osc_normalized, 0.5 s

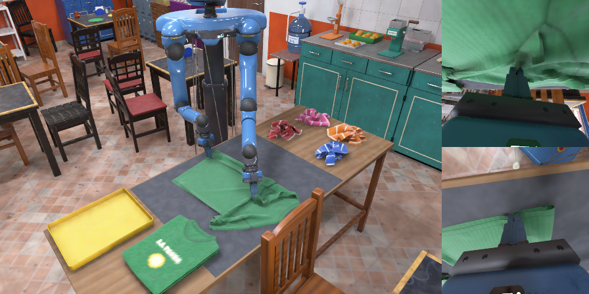R 392 -30 827, 12 13 -98, -71 70 1, 2. L 774 218 837, 53 10 -84, -18 98 0, 4. Base. Camera 2028 110 1981, -83 -3 -56, -2 100 -3

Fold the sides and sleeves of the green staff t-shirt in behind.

[0.007, -0.005, -0.004, -0.012, 0.001, 0.013, 1.00, 0.001, 0.003, -0.010, 0.000, 0.000, 0.000, 0.97, 0.000, 0.000, 0.000]
